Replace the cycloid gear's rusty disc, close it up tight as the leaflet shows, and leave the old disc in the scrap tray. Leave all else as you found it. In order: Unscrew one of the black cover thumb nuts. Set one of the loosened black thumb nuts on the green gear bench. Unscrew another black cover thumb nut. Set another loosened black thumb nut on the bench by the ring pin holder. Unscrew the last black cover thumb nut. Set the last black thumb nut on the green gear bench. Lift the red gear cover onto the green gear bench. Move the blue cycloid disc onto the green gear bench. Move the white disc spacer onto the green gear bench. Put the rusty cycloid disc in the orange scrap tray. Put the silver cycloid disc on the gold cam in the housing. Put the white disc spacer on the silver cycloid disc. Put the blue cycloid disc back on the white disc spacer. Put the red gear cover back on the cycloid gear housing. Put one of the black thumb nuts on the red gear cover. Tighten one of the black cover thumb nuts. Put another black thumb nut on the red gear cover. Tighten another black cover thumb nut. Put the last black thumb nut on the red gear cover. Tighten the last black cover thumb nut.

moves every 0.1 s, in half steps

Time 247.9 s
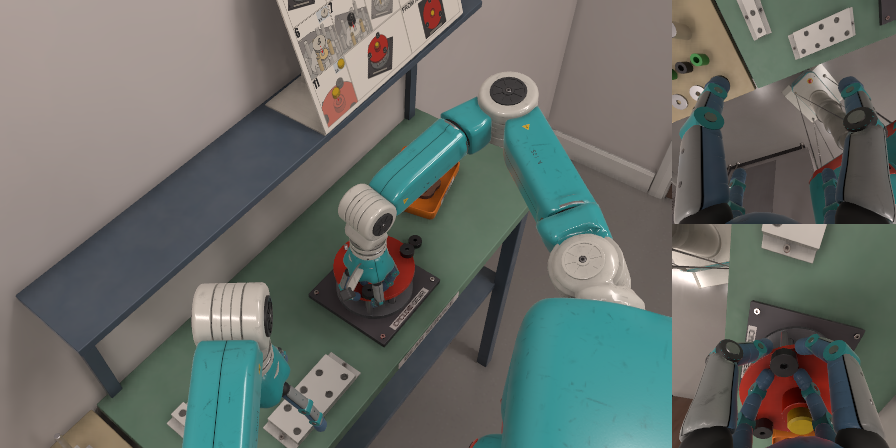C551 R502753418499600500457500590034t500476624i524500623m500524624r476500623e562686458 L468696336501600500527500596126t500573623i573500623m500427623r427500623e473656266

R503498500500394500500
R501498499500394500500
R500498500500394500500
R500498500500394500500
R501498499500394500500e501494501
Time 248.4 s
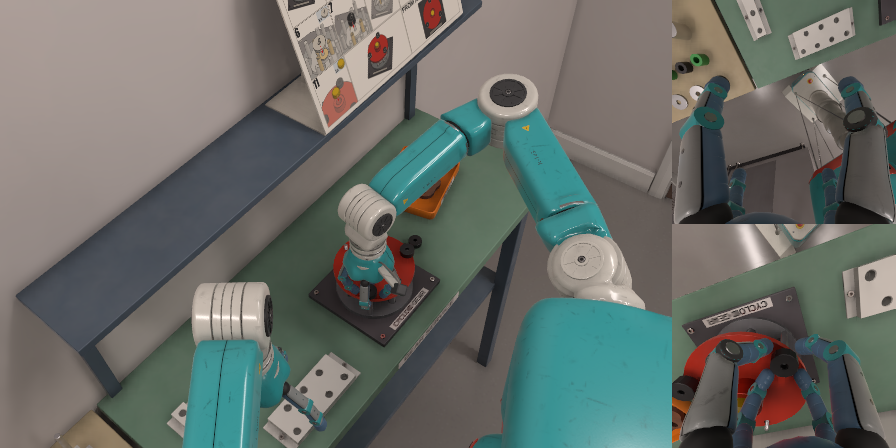C551 R502753418500600500401500512034t500476624i524500623m500524624r476500623e562687458 L468696336501600500527500596126t500573623i573500623m500427623r427500623e473655266

R503496500500392500500
R501496499500400500500
R501498499500440500500
R500498500500480500500
R501496501500496500500
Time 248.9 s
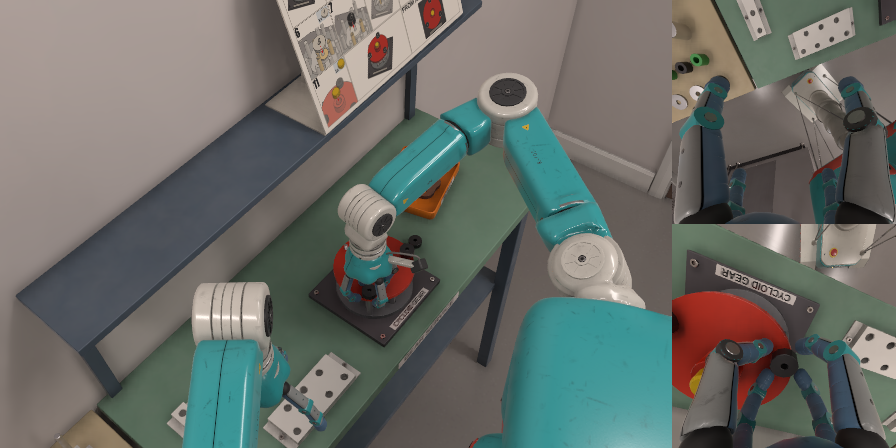C551 R502753418500600500411500455034t500476624i524500623m500524624r476500623e562687458 L468696336501600500527500596126t500573623i573500623m500427623r427500623e473655266

hold
R501498499
R501498499t500505500i495500500m500495500r505500500
Rt500506500m500494500
R503498500500502500500t500506500i494500500m500494500r505500500
R503498500500504500500t500506500i494500500m500494500r506500500
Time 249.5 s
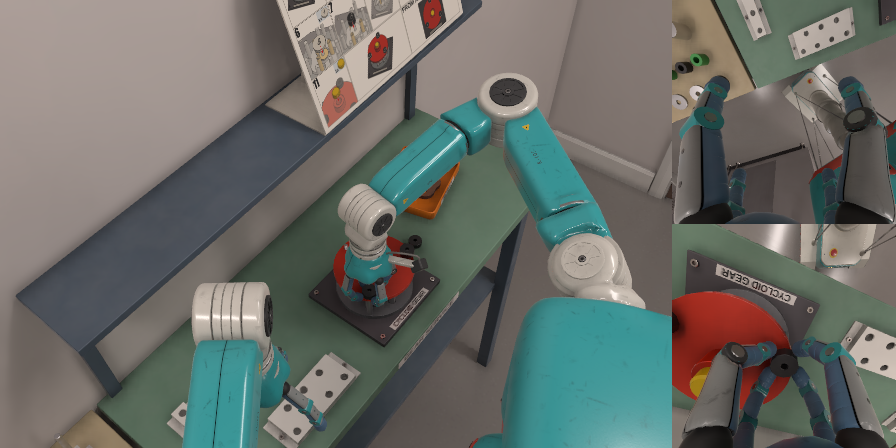C551 R502753418500600500411500455026t500481624i520500623m500520624r480500623e562687458 L468696336501600500527500596126t500573623i573500623m500427623r427500623e473655266

R501498499500506500500t500501500i494500500m500498500r506500500
R501498499500512500500t500508496i490500495m500489494r510500495
R500498500500524500500t500520487i473500482m500471481r527500482
R501498499500556500500t500531477i461500465m500459465r539500465
R501496499500588500500t500532475i459500461m500458461r541500462
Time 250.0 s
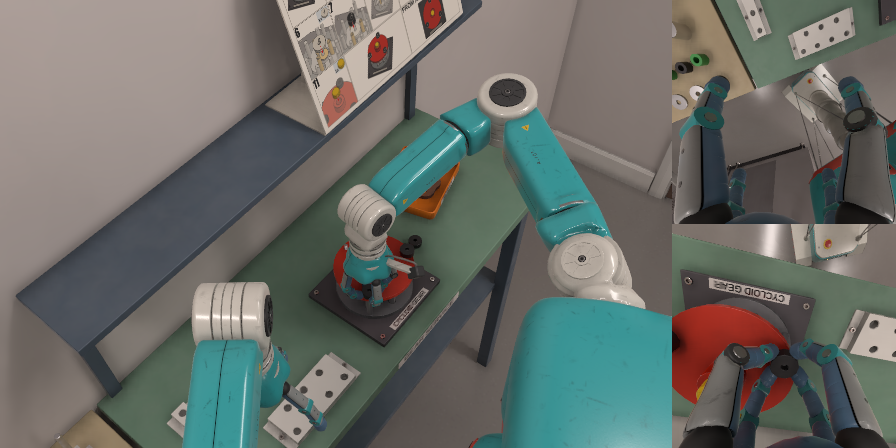C551 R502753418500600500402500479020t500484623i517500623m500518623r483500623e562687458 L468696337501600500527500596126t500573623i573500623m500427623r427500623e473655266

R500496500500604500500
R500494500501606501500i460500463m500458462e499492499
R501494501501606501500
R501494501500606500500
R501494501500606500500
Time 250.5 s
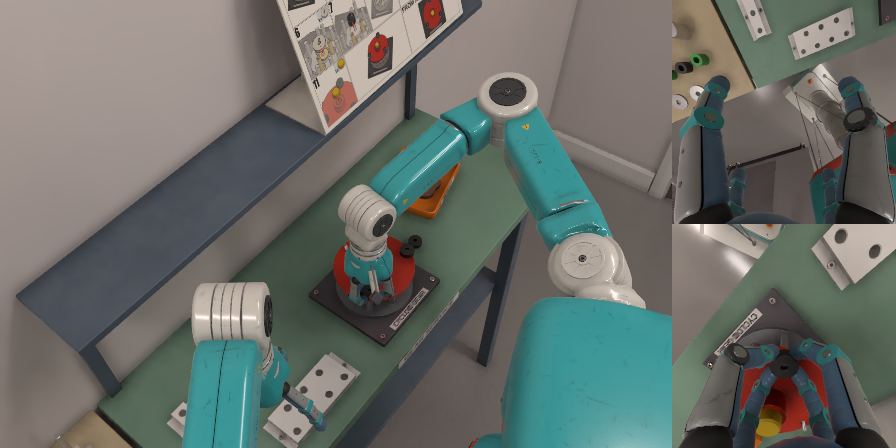C551 R502753418500600500429500570020t500484622i517500622m500517623r483500622e562686458 L468696336501600500527500596126t500573623i573500623m500427623r427500623e473655266

R501494501500606500500
R501494501501608501500
R501494501501608501500
R503494500500606500500e499496499
R503494500500606500500
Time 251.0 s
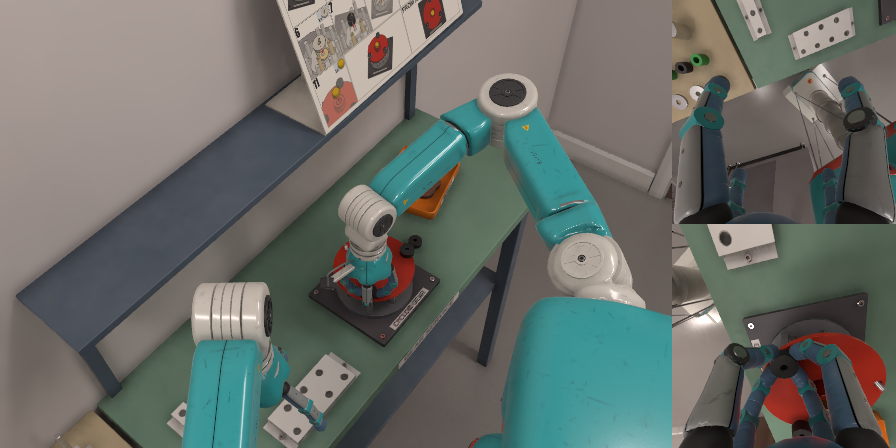C551 R502753418499600500522500598020t500484622i517500622m500517623r483500622e562687458 L468696337501600500527500596126t500573623i573500623m500427623r427500623e473655266

R503494500501606499500
R504494501501606499500
R504494501500606500500e501492499
R504494501500604500500
R503494500500586500500
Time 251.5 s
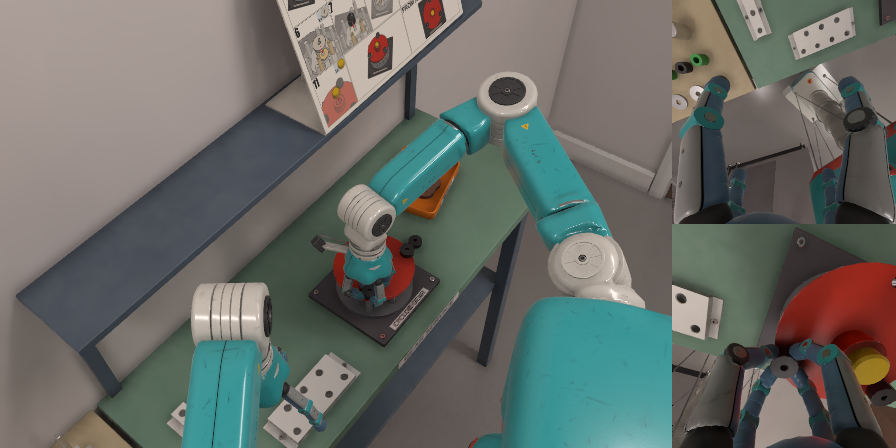C551 R502753418500600500594500535020t500484622i517500622m500517623r483500622e562686458 L468696336501600500527500596126t500573623i573500623m500427623r427500623e473655266

R503494500500566500500
R504494498500558500500
R504494498501554499500
R504494498501542499500
R503496500500500500500
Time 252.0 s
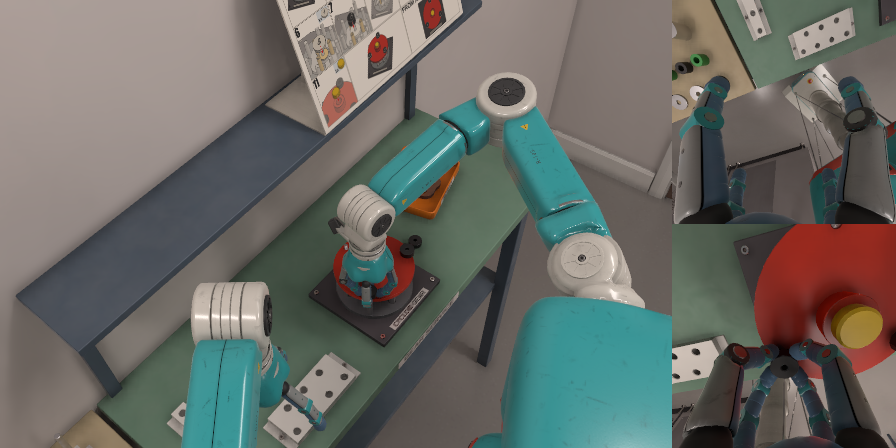C551 R502753418500600500599500484020t500484622i517500622m500517623r483500622e561686458 L468696337501600500527500596126t500573623i573500623m500427623r427500623e473655266

hold
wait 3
Rt500530478i461500465m500459465r539500465
Rt500516491i477500487m500477487r523500487
R503494500t500499500i499500500m500499500r501500500
Rt500498500i501500500m500501500r499500500
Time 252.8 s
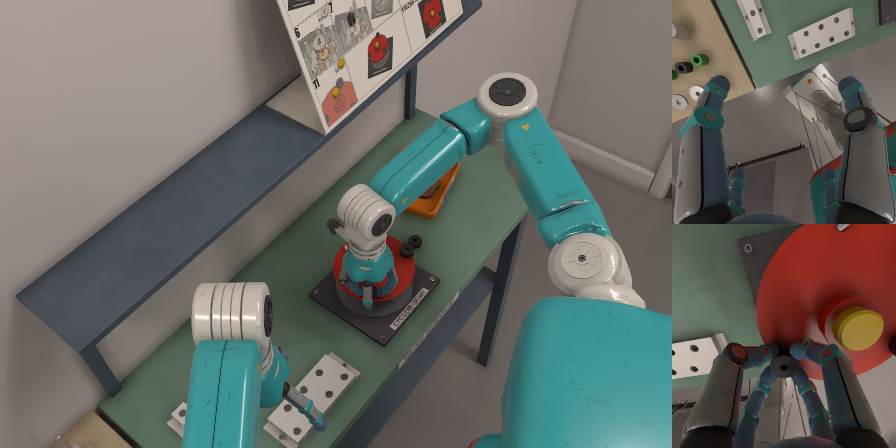C551 R502753418500600500600500491023t500482623i518500623m500519623r481500623e562686458 L468696336501600500527500596126t500573623i573500623m500427623r427500623e473655266

R501492499t500498500i502500500m500502500r498500500
R501484499t500497499i503500499m500503499r497500499
R503474500500498500500t500493499i507500499m500507499r493500499
R509458514500482500500t500493500i507500500m500507500
R519448530501466499500r495500501
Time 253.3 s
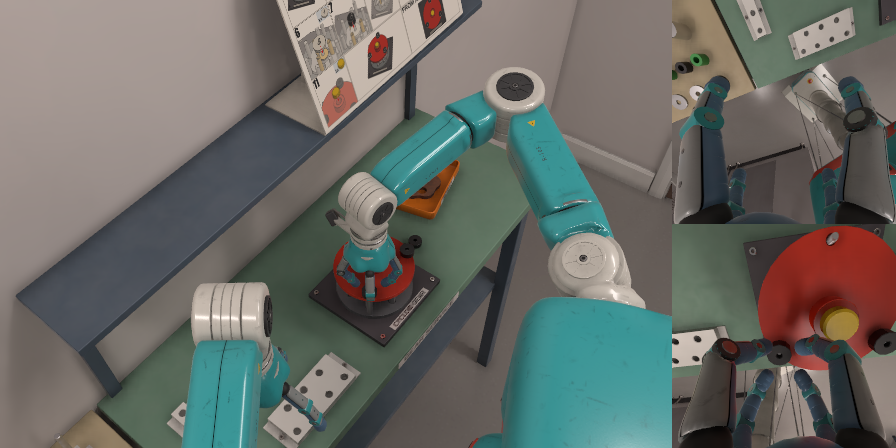C551 R503746420500600500600500500037t500475622i525500623m500525623r475500622e563684458 L468696336501600500527500596126t500573623i573500623m500427623r427500623e473655266

R532452555503448497500m500502501r498500501
R544466577503436497500
R549488586501428496500
R552504589502422494500
R551522585501420493500
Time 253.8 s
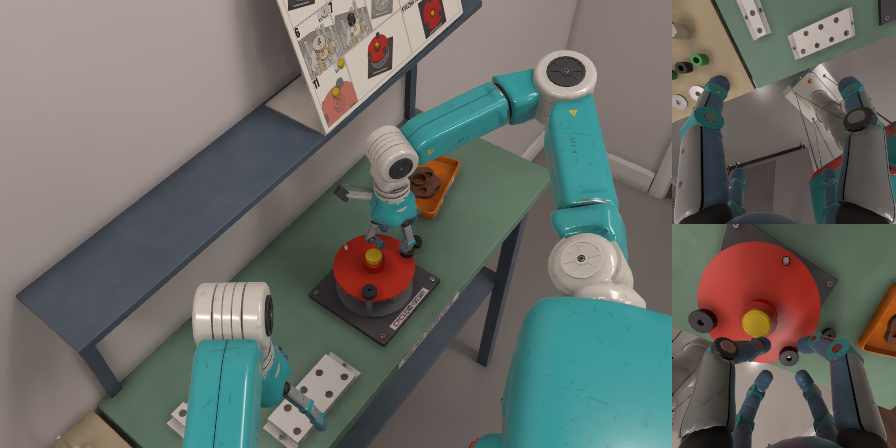C551 R516742442503600504580495560039t500473623i526500623m500526623r474500623e582677458 L468696336501600500527500596126t500573623i573500623m500427623r427500623e473655266

R549536583501418493500
R546550575500420494500
R542562564499422492500
R533574548499430492500
R523580534500438494500
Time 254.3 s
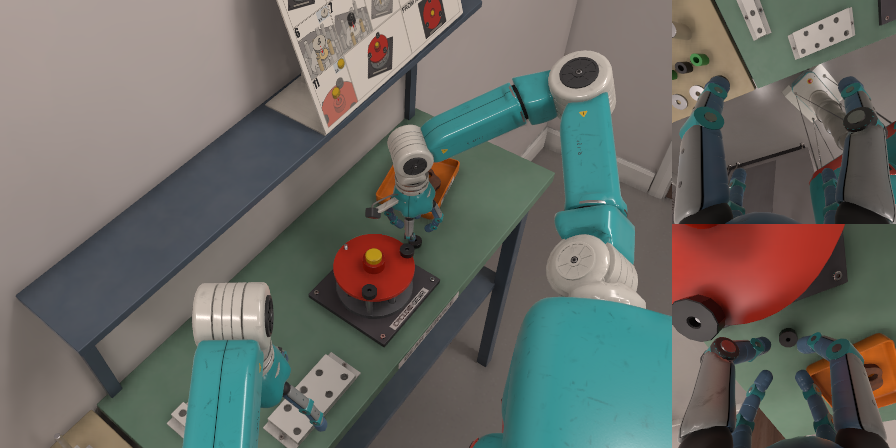C551 R526757459507600506526492596039t500473623i526500623m500526623r474500623e590677458 L468696336501600500527500596126t500573623i573500623m500427623r427500623e473655266

R513564519498456496500
R507544507500474497500
R503520500501488499500
R501504499500496500500
hold
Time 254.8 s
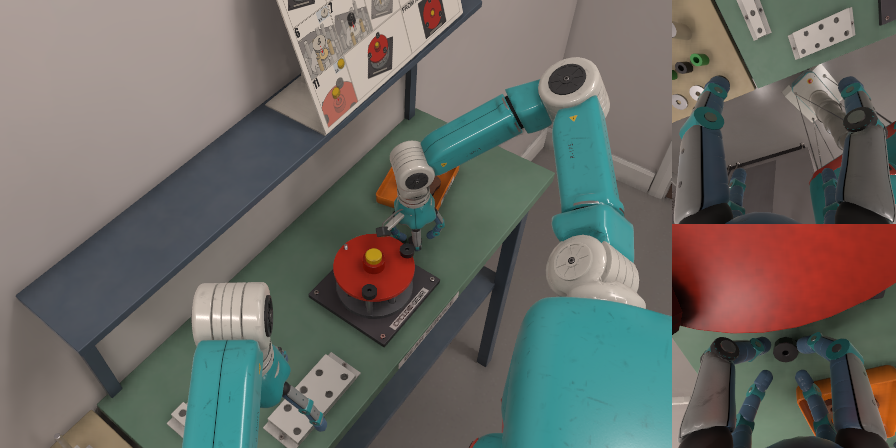C551 R527768461508599508502492600039t500473623i526500623m500526623r474500623e588681459 L468696336501600500527500596126t500573623i573500623m500427623r427500623e473655266

hold
R500506500
R497514500
R499518501
R500518500
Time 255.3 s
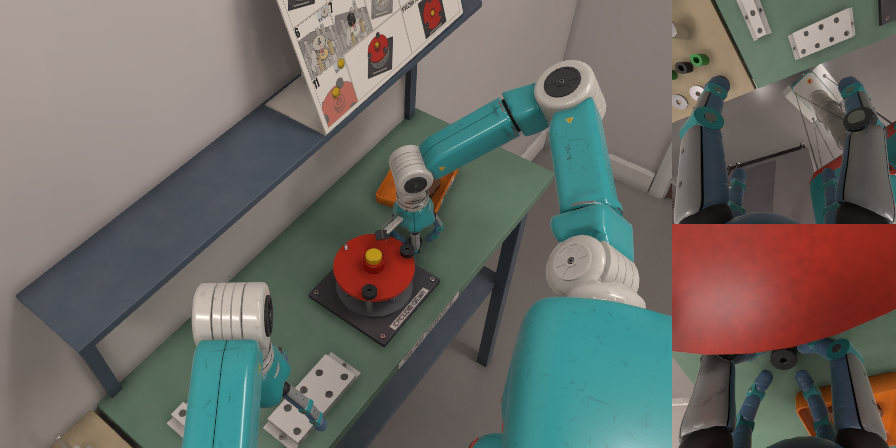C551 R527772462508599508503492600039t500473623i526500623m500526623r474500623e587683459 L468696336501600500527500596126t500573623i573500623m500427623r427500623e473655266

R501510499
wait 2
Rt500503500i496500500m500495500r505500500
Rt500504500i495500500m500494500
Rt500504500m500494500r506500500
Rt500504500i495500500m500494499r506500499
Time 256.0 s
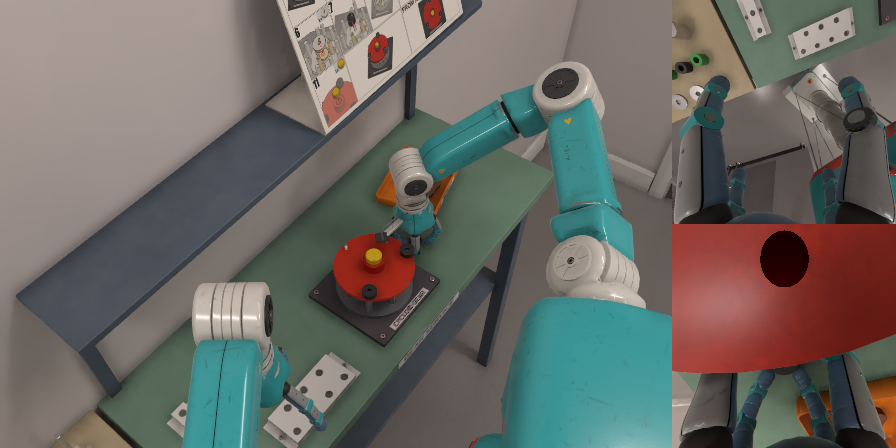C551 R527773462508599508503492600031t500477623i523500623m500522624r478500623e586683459 L468696336501600500527500596126t500573623i573500623m500427623r427500623e473655266

Rt500504500i495500500m500494499r506500499
Rt500504500i495500500m500494500r505500500
Rt500504500i495500500m500499500r499500500
Rt500502499i495500498m500496498r504500498
R501498499500498500500t500508496i487500493m500487493r513500493
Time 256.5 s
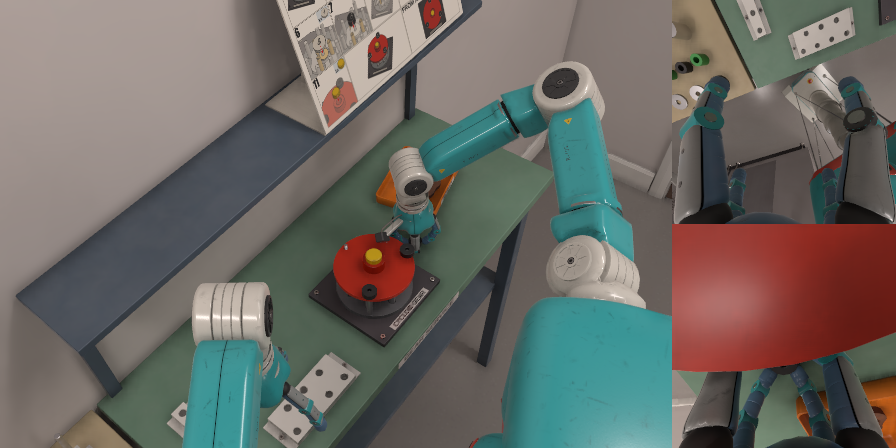C551 R527773462507599508503492600024t500481623i519500624m500518624r481500623e586683459 L468696336501600500527500596126t500573623i573500623m500427623r427500623e473655266

Rt500513493i480500489m500479488r521500489
Rt500510495i484500492m500484492r516500492
R500494500
R500488500500498500500i484500492m500484492
R499470499499484501500t500510495r516500492
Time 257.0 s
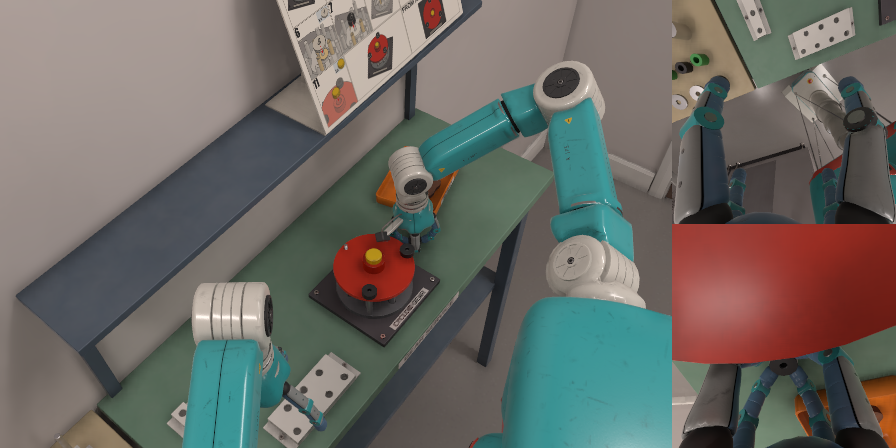C551 R527771461507599508499492600022t500481622i518500623m500517622r483500622e586683459 L468696337501600500527500596126t500573623i573500623m500427623r427500623e473655266

R494450498499466501500
R481428491497442500500t500511495i483500491m500483491r517500492
R465416485496420502500i482500491r517500491
R448422478496408502500t500512494i481500490m500481490r519500490e486484498
R437434471499404501500t500513493i479500488m500479488r521500488
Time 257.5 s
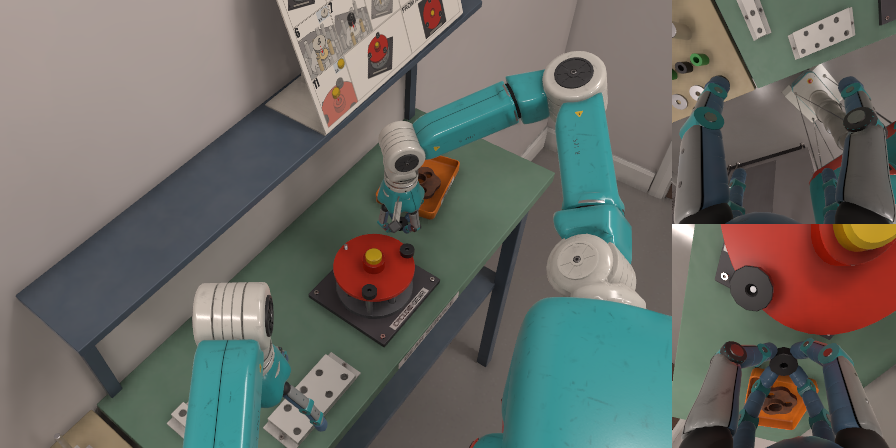C551 R517752458500600508437494577021t500482622i518500623m500517622r483500622e587678458 L468696336501600500527500596126t500573623i573500623m500427623r427500623e473655266

R427450465500404503500t500514493
R422464461501404501500
R419478458501410501500
R421490457503420503500
R441504467503442503500
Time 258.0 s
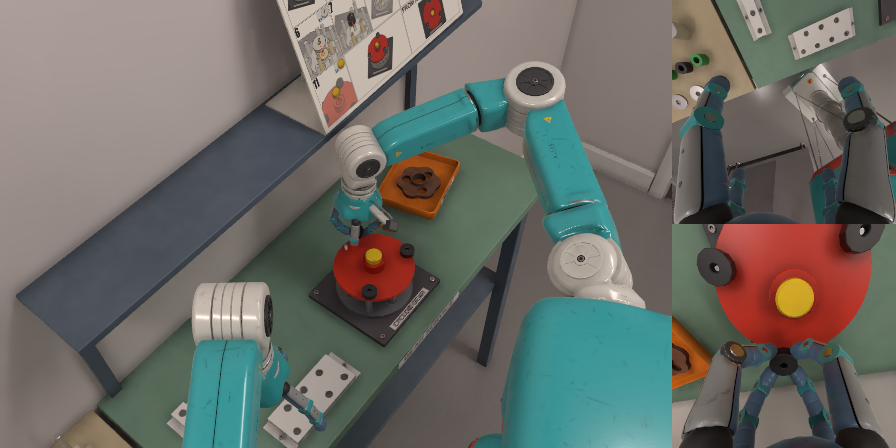C551 R497746448493600507401492512021t500482622i518500623m500517622r483500622e571682459 L468696336501600500527500596126t500573623i573500623m500427623r427500623e473655266

R465510480503464503500
R487506491501484501500
hold
hold
R503498500
R503500500
